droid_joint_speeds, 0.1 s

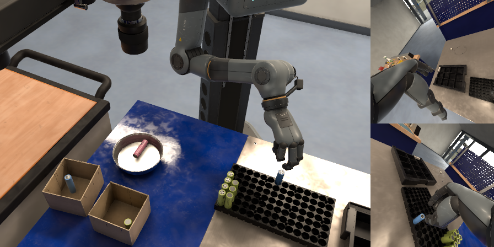R joints 2 13 -23 117 -10 -74 32, 546 -169 126, 14 -1 -99, 99 -7 14, 25, tips 17 26 124, 25 67 125, 6 67 125, -13 40 66. L joints 104 47 -67 78 -103 86 -127, 606 -1 479, 0 0 -100, -100 0 0, 96, tips 17 13 122, 29 -106 123, 6 -107 125, -18 -107 121. Torso joints 696. Camera 993 -623 841, -65 25 -71, 35 94 1

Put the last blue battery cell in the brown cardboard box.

[-0.13, -0.01, -0.05, -0.25, -0.10, 0.36, 0.09, 0.59, 0.000, -0.015, 0.000, 0.005, 0.015, 0.000, 0.000, 0.015, 0.000, 0.000, 0.000, 0.000, 0.00, 0.01, 0.00, 0.01, 0.00, 0.00, 0.00, 0.00, 0.000, 0.000, 0.000, 0.000, 0.000, 0.000, 0.000, 0.000, 0.000, 0.000, 0.000, 0.000, 0.000]
